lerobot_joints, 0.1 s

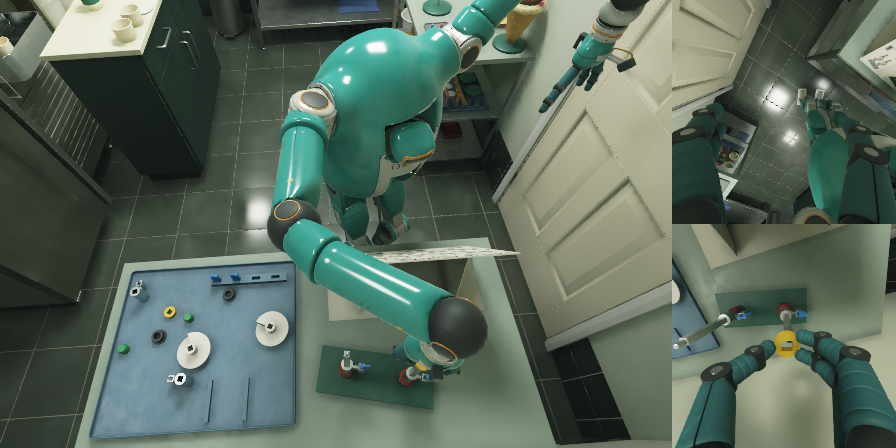R joints 94 61 -63 61 92 -104 -27, 567 -344 272, 0 1 -100, 67 74 1, 21, tips 0 -18 145, 12 21 147, -12 19 146. L joints 9 132 20 115 -44 88 -56, 300 321 360, 0 0 -100, 0 -100 0, 126, tips 0 75 145, 12 -74 147, -12 -74 147. Torso joints 484. Base. Camera 584 -516 939, -44 26 -86, 55 83 -3
{"right_j1.pos": 93.9, "right_j2.pos": 60.7, "right_j3.pos": -63.1, "right_j4.pos": 60.6, "right_j5.pos": 92.3, "right_j6.pos": -104.1, "right_j7.pos": -26.9, "right_grip.pos": 16, "right_thumb_x.pos": 0.0, "right_thumb_y.pos": -17.7, "right_thumb_z.pos": 145.3, "right_index_x.pos": 11.5, "right_index_y.pos": 20.7, "right_index_z.pos": 146.5, "right_middle_x.pos": -11.5, "right_middle_y.pos": 19.4, "right_middle_z.pos": 146.3, "left_j1.pos": 9.3, "left_j2.pos": 132.3, "left_j3.pos": 20.5, "left_j4.pos": 115.2, "left_j5.pos": -43.5, "left_j6.pos": 87.8, "left_j7.pos": -55.5, "left_grip.pos": 100, "left_thumb_x.pos": 0.0, "left_thumb_y.pos": 75.1, "left_thumb_z.pos": 145.5, "left_index_x.pos": 11.5, "left_index_y.pos": -74.1, "left_index_z.pos": 146.5, "left_middle_x.pos": -11.5, "left_middle_y.pos": -74.1, "left_middle_z.pos": 146.5, "t1.pos": 483.8, "forward.pos": 0.0, "left.pos": 0.0, "turn_left.pos": 0.0}

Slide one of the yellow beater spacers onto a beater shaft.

{"right_j1.pos": 94.1, "right_j2.pos": 59.8, "right_j3.pos": -63.4, "right_j4.pos": 59.5, "right_j5.pos": 91.6, "right_j6.pos": -104.1, "right_j7.pos": -29.7, "right_grip.pos": 5, "right_thumb_x.pos": 0.0, "right_thumb_y.pos": -5.4, "right_thumb_z.pos": 141.0, "right_index_x.pos": 11.5, "right_index_y.pos": 9.6, "right_index_z.pos": 143.2, "right_middle_x.pos": -11.5, "right_middle_y.pos": 10.7, "right_middle_z.pos": 143.6, "left_j1.pos": 9.3, "left_j2.pos": 132.3, "left_j3.pos": 20.5, "left_j4.pos": 115.2, "left_j5.pos": -43.5, "left_j6.pos": 87.9, "left_j7.pos": -55.5, "left_grip.pos": 100, "left_thumb_x.pos": 0.0, "left_thumb_y.pos": 75.1, "left_thumb_z.pos": 145.4, "left_index_x.pos": 11.5, "left_index_y.pos": -74.1, "left_index_z.pos": 146.5, "left_middle_x.pos": -11.5, "left_middle_y.pos": -74.1, "left_middle_z.pos": 146.5, "t1.pos": 483.7, "forward.pos": -0.1, "left.pos": -0.1, "turn_left.pos": 0.0}
